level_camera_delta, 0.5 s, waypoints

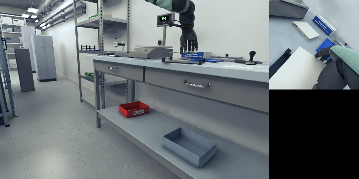R 292 3 906, 1 100 4, 53 -4 85, 96, tips 15 -18 119, 27 113 120, 5 113 121, -17 113 118, -40 104 102. Base. Camera 715, 1 25 97, 100 -2 0

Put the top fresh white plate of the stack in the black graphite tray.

R497499480499497500499t500508502i500493502m500497501r500498501l500500500 B500500500
